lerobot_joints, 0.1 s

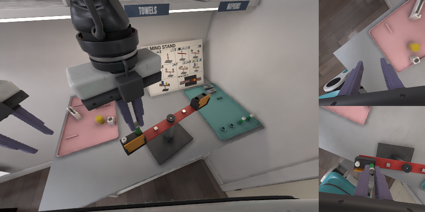R joints 127 5 -94 101 -54 84 60, 304 50 1118, 1 0 -100, 54 -84 0, 13. L joints 97 84 -74 131 -73 107 -51, 300 340 1057, 0 0 -100, 98 -19 0, 45. Torso joints 386. Base. Head -3 48. Camera 149 -4 1354, 67 -3 -74, -5 -100 0
{"right_j1.pos": 127.0, "right_j2.pos": 5.5, "right_j3.pos": -93.6, "right_j4.pos": 101.1, "right_j5.pos": -54.1, "right_j6.pos": 83.6, "right_j7.pos": 59.8, "right_grip.pos": 10, "left_j1.pos": 97.5, "left_j2.pos": 83.7, "left_j3.pos": -74.0, "left_j4.pos": 131.2, "left_j5.pos": -73.5, "left_j6.pos": 106.8, "left_j7.pos": -50.6, "left_grip.pos": 36, "t1.pos": 386.3, "forward.pos": 0.0, "left.pos": 0.0, "turn_left.pos": 0.0, "pan.pos": -2.9, "tilt.pos": 48.0}

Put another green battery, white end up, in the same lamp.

{"right_j1.pos": 126.8, "right_j2.pos": 5.4, "right_j3.pos": -93.8, "right_j4.pos": 101.4, "right_j5.pos": -54.3, "right_j6.pos": 83.3, "right_j7.pos": 59.9, "right_grip.pos": 6, "left_j1.pos": 97.5, "left_j2.pos": 83.7, "left_j3.pos": -74.0, "left_j4.pos": 131.2, "left_j5.pos": -73.4, "left_j6.pos": 106.8, "left_j7.pos": -50.6, "left_grip.pos": 36, "t1.pos": 386.4, "forward.pos": 0.0, "left.pos": 0.0, "turn_left.pos": 0.0, "pan.pos": -3.0, "tilt.pos": 48.0}
